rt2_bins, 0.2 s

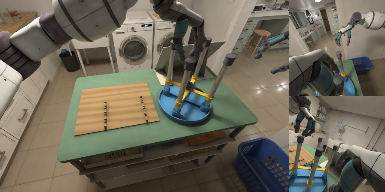R 703 -432 341, 10 38 -92, 75 57 32, 60, tips 21 18 153, 30 98 154, 6 98 154. L 650 -109 386, -25 -21 -95, -55 83 -4, 37, tips 22 -29 153, 31 -86 154, 6 -87 154. Base. Head 6 46. Camera 200 6 617, 69 7 -72, 10 -99 0

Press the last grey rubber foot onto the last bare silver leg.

0 128 128 128 128 128 128 127 128 128 128 128 128 128 128 128 128 124 158 131 120 114 154 136 128 133 128 128 123 128 128 123 128 128 128 128 128 128
